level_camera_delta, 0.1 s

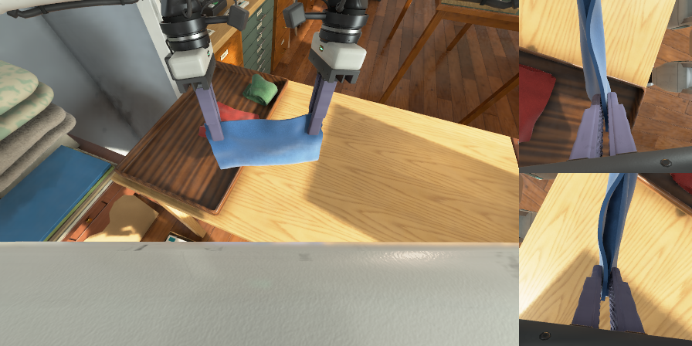R 119 332 313, -7 96 -27, -7 26 96, 11. L -92 332 295, 11 96 -25, 7 -26 -96, 7. Base. Head 0 60. Camera 509, 0 87 50, 100 0 0

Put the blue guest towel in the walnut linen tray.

R499500499500500500495 L499500500500500500497 B500500500 E500500
